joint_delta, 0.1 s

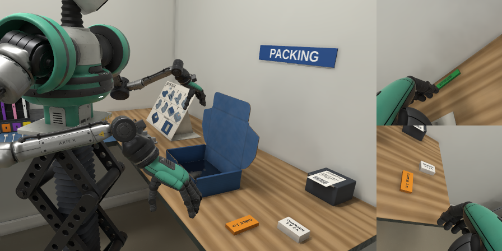R joints -14 55 5 127 44 -64 19, 402 -299 153, 0 0 -100, 98 17 0, 73, tips 15 3 125, 21 91 126, 4 91 125, -13 91 122, -27 93 108. L joints -19 46 26 131 19 -95 48, 352 471 218, -4 11 -99, -70 -71 -5, 96, tips 15 12 123, 21 -106 124, 4 -106 125, -12 -107 122, -28 -104 102. Torso joints 372. Base. Camera 507 -833 524, -13 94 -30, 99 15 4

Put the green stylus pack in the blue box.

R506500494499498498502501t500500500i500500500m500500500r500501500l500500500 L526515479433506544482500t500499500i500500500m500500500l500499500 B500500500
